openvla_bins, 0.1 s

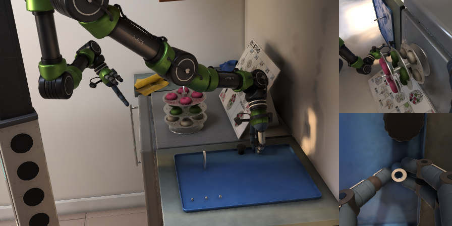R 313 124 1644, 7 90 42, -11 -42 90, 9, tips 0 -12 145, 12 15 147, -12 13 146. L -193 -84 1901, 59 60 -54, 15 58 80, 126, tips 0 75 145, 12 -74 147, -12 -74 147. Base. Camera 1704, -7 -90 -42

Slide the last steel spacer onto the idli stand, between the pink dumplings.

128 124 126 128 128 128 0 128 128 128 128 128 128 128 128 128 128 128 128 128 128 128 255 128 128 128 128 128 128 128 128 128 128 128 128
